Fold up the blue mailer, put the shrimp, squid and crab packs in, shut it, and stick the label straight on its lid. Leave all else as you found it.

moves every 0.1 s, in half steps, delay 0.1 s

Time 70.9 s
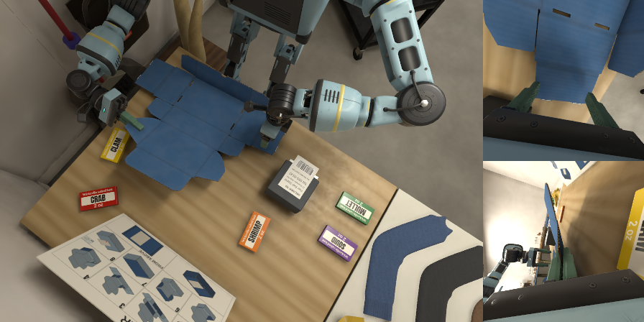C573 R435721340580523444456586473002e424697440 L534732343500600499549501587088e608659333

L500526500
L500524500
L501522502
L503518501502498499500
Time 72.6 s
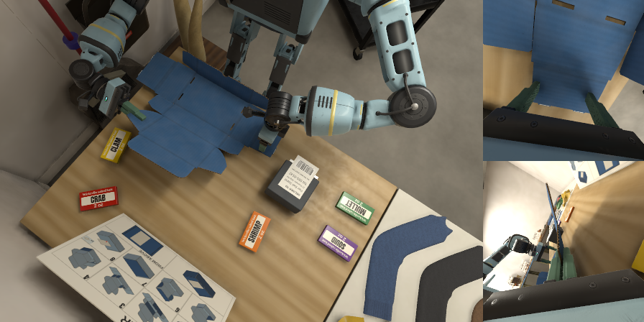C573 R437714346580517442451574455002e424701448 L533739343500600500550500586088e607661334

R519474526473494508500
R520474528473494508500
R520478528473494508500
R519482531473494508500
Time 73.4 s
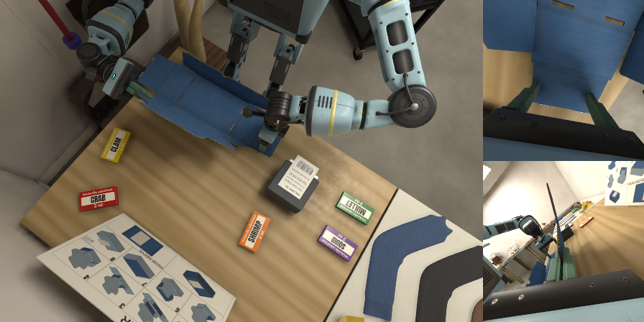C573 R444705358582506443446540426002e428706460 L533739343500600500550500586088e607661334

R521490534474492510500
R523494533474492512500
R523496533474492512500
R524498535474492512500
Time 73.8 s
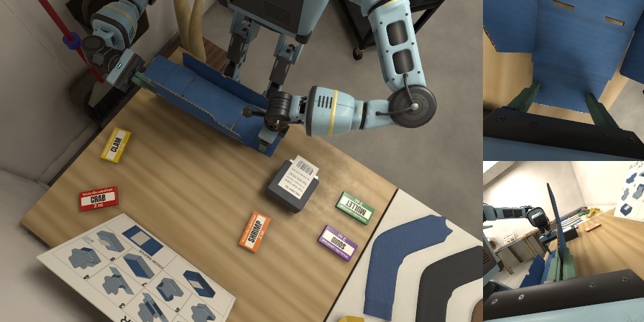C573 R448702366584502446447516417002e432709467 L533739343500600500550500586088e607661334

R524502535474492512500
R523504533475492513500
R523506533475490513500
R523508533475490513500
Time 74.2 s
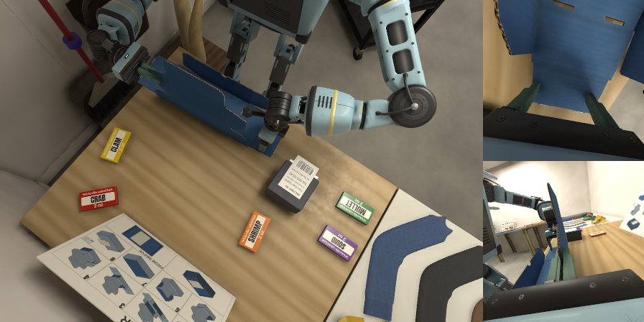C573 R452702373586501449449497414002e434710471 L533739343500600500550500586088e607661334

R524510532476490515500
R524512532476490515500
R522516531476490515500
R522520531477490517500
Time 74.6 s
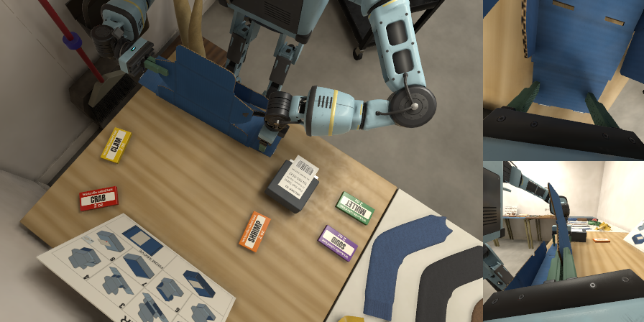C573 R456703380589502454456474414002e437711476 L533739343500600500550500586088e607661334

R521524530477490517500
R518526529477490517500
R516528525479490516500
R514528522481492515500
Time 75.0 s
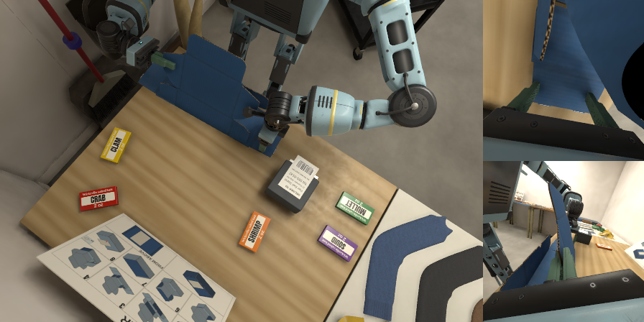C573 R460706388591506459466453419002e439711480 L533739343500600500550500587088e607661334

R515530519483492514500
R514530517483492514500
R512528514485494515500
R508526511488494511500
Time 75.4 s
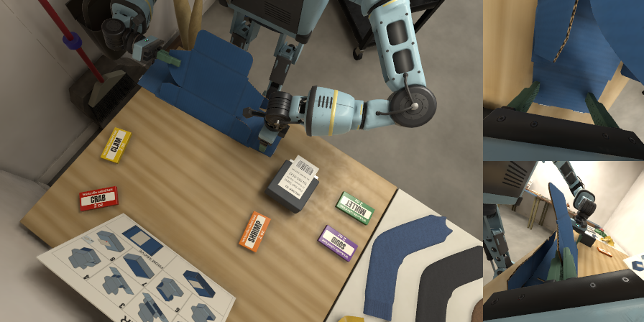C573 R463711393592510462476437426002e441712484 L533739343500600500549500587088e607662334

R507522508491494509500
R507522508493494508500
R506520506495496507500
R505520504498496505500
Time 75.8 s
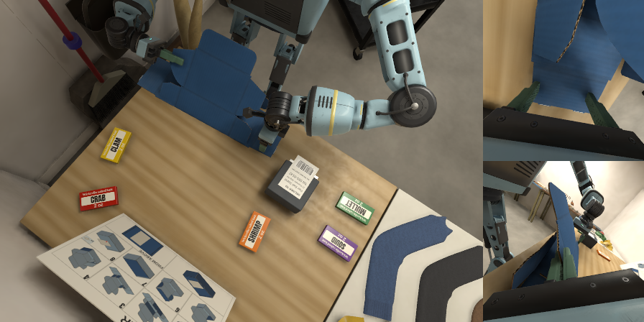C573 R465714395592513462483428433002e442712487 L533739343500600500549500587088e607661334

hold
R502514499505496502500
hold
hold
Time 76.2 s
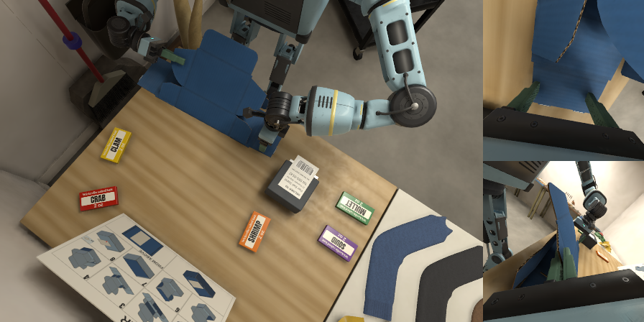C573 R465715396591514462485425435003e443712488 L533739343500600500549500587088e607662334

hold
hold
hold
hold
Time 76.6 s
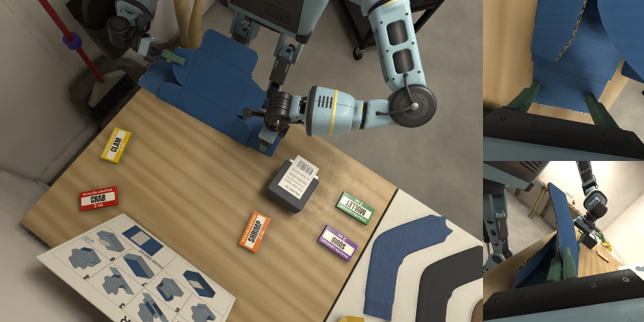C573 R465715396591514462485425435003e443712488 L533739343500600500549500587088e607662334

hold
hold
hold
hold
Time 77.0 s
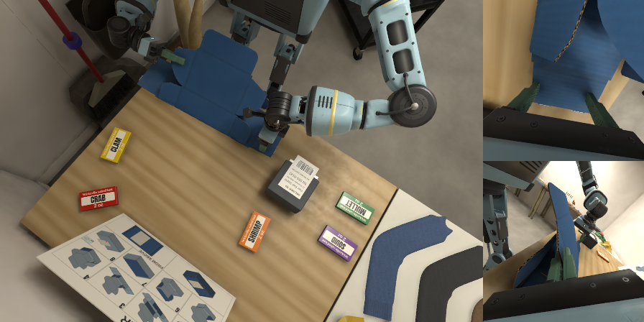C573 R465715396591514462485425435003e443712488 L533739343500600500549500587088e607662334

R502514499504496500500
R504518503501496502500
R505520504
R505522504504496503500
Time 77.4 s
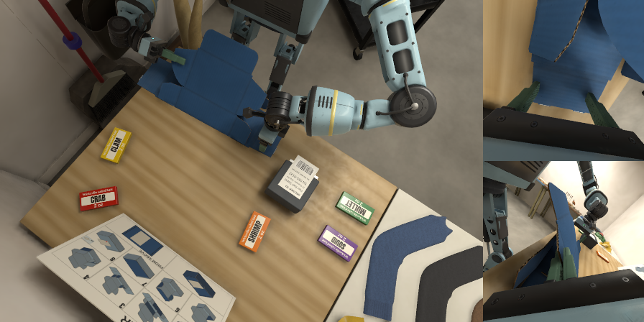C573 R465716397591514462485424437003e444712488 L533739343500600500549500587088e607661334

R505524504504496503500
R504524503504496503500
R503520501
hold
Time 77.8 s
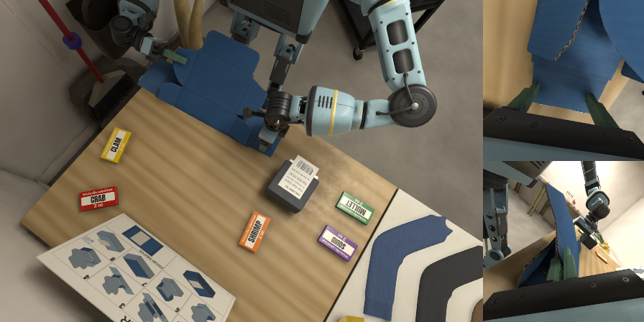C573 R466718398591515461487421440004e445712490 L533739343500600500549500587088e607662334

hold
hold
hold
hold
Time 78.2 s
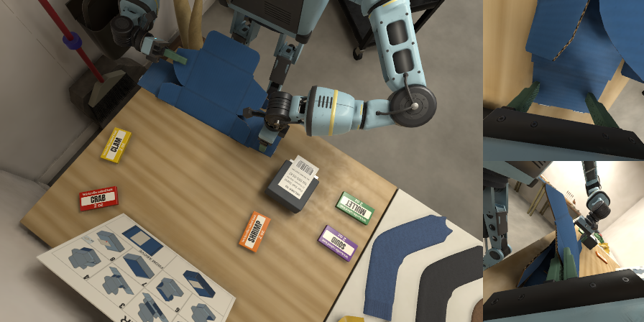C573 R466718398591515461487421440004e445712490 L533739343500600500549500587088e607662334

hold
hold
hold
hold
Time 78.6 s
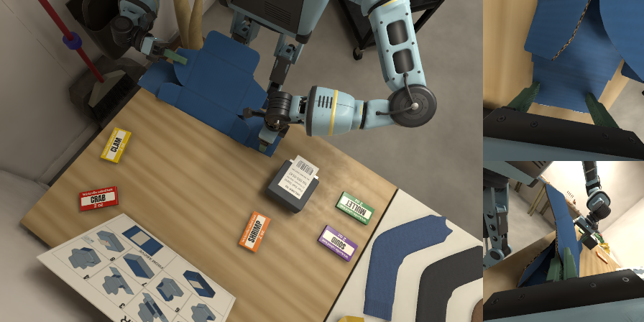C573 R466718398591515461487421439004e445712490 L533739343500600500549500587088e607662334

hold
hold
hold
hold
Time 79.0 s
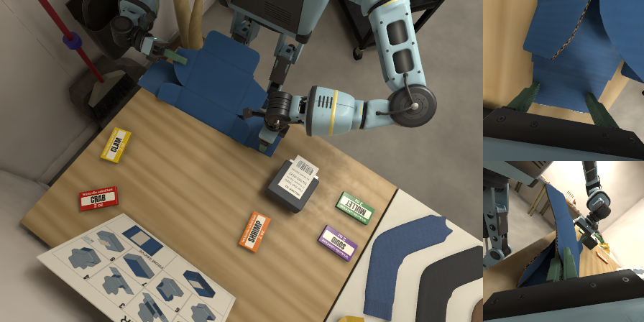C573 R466718398591515461487421439003e445712490 L533739343500600500549500587088e607662334

R495490487520500491500
R490470478533502482500
R489468476533502482500
R488476479528504485500
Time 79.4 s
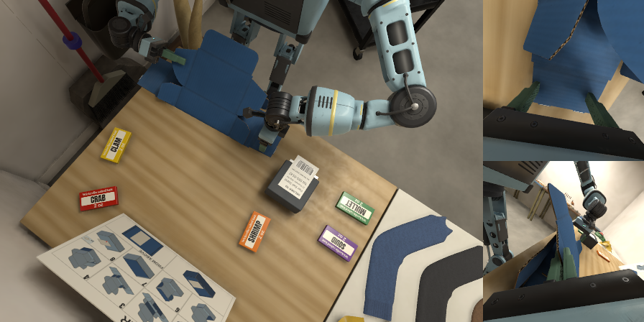C573 R465713395592512462480431430003e442712486 L533739343500600500549500587088e607662334

R488480477525504484500
R486480474525504484500
R485480472525504484500
R484480470525506484500
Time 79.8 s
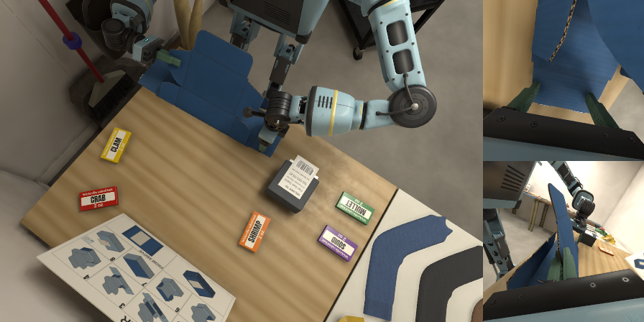C573 R462708390592508461471447420003e440711482 L533739343500600500550500587088e607661334

R484482470525506484500
R484486470525504484500
R480488468525504484500
R479490466525506484500
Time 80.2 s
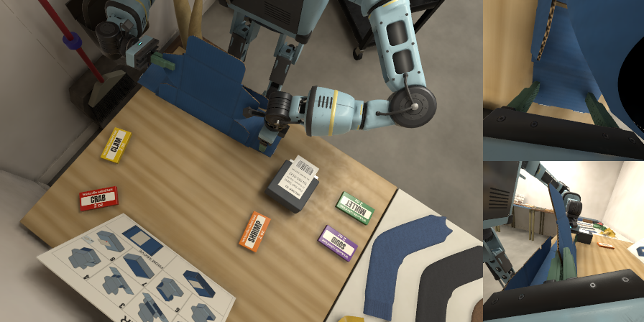C573 R459705385591504459463463415002e438711478 L533739343500600500550500587088e607661334

R481490465526506486500
R482492467526506486500
R480496468526506486500
R479498466525506487500
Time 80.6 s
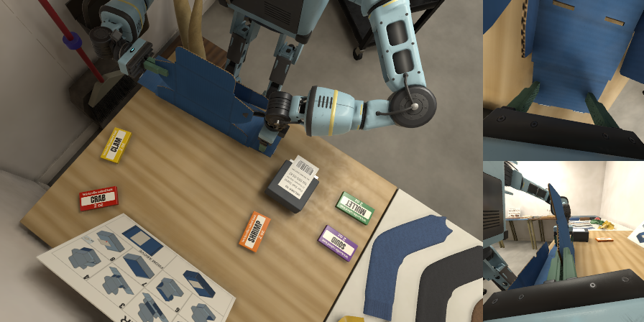C573 R455702378590501456457484411002e435710473 L533739343500600500550500587088e607661334

R480500468524506489500
R483500468524506489500
R485502472522506490500
R484504475519504492500
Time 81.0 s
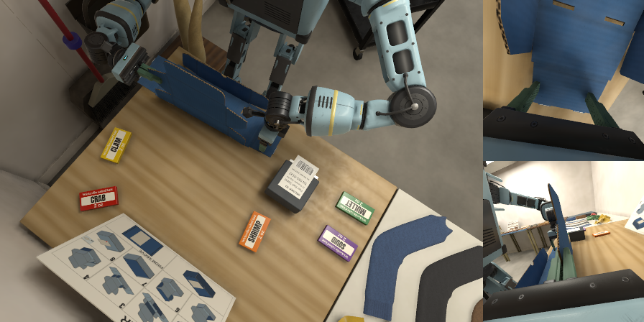C573 R451702371588500452452506413002e432709467 L533739343500600500550500587088e607661334

R487504480515502494500
R491504484511502496500
R495504491506502499500
hold
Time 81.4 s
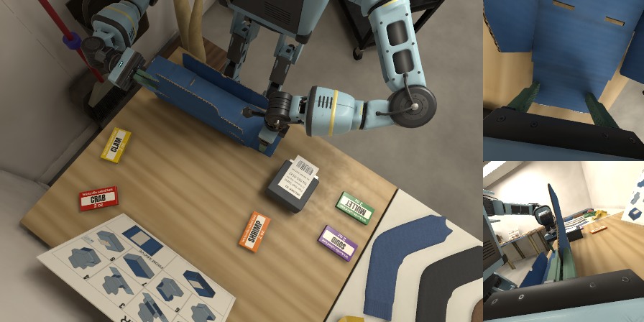C573 R449702367587500450451517415002e431708464 L533739343500600500550500587088e607661334

R499502498
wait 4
R499502498
hold
hold
R501502497501500502540
R501502497501500502540
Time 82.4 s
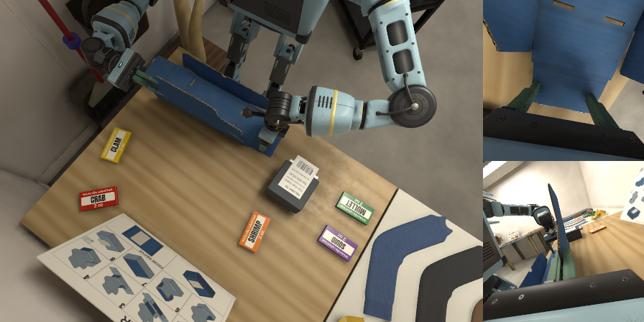C573 R448702367586500450450517415005e431708464 L533739343500600500550500587088e607661334

R499502498501500502540
R499502498501500502540
R499502498502500499529
hold
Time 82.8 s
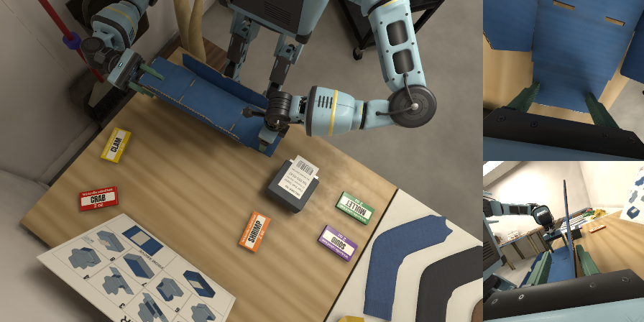C573 R448703366586501450450517415063e431708464 L533739343500600500550500587088e607661334

R500500500500500500500
hold
R490502503
R474502512e483492511
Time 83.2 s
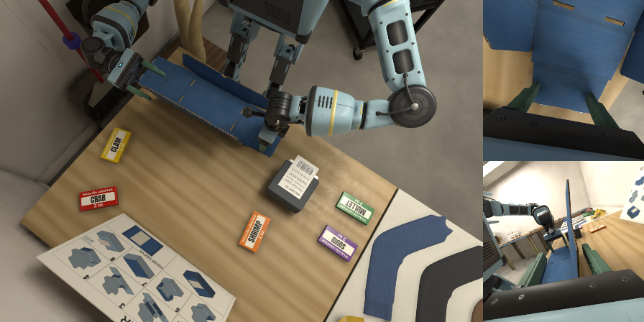C573 R448703367586501450450517415070e431708464 L533739343500600500550500587088e607661334

R461500521
R454502525
R453502523
R457500521
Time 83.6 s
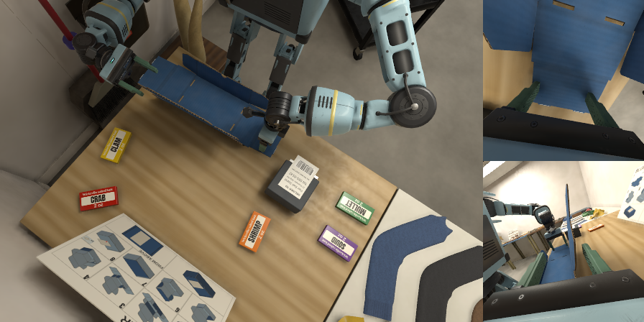C573 R440703372586501450450517415070e427706467 L533739343500600500550500587088e607662334

R467500516
hold
R498502501
hold
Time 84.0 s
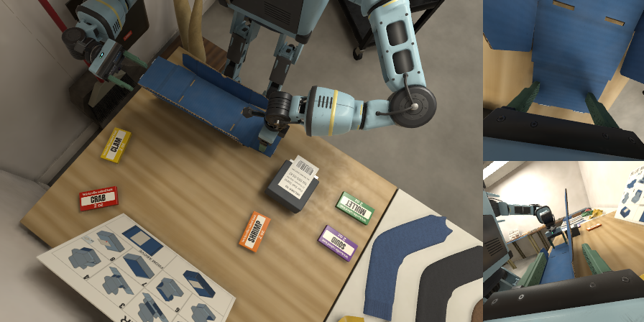C573 R434703374586501450450517415070e425705468 L533739343500600500550500587088e607662334

hold
R497508499503500510500 L502504499e499494498
R497514499505498518500 L504494498
R496516502506498519500 L502484499
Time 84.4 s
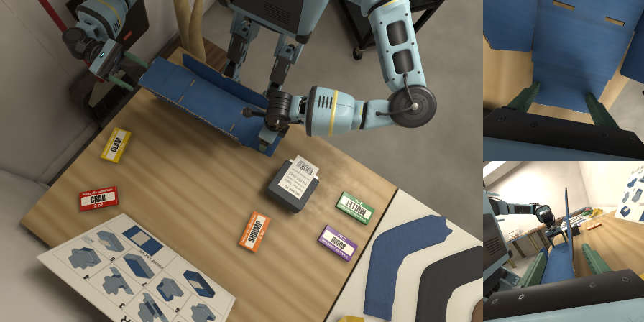C573 R434704374586506450450516415070e423704469 L534739343500600500549500587088e607660333

R499522503506498519500 L495478503
R498526505507498521500 L476486515
R498528505506498519500 L455496529
R498532505506498519500 L442500536500502500500
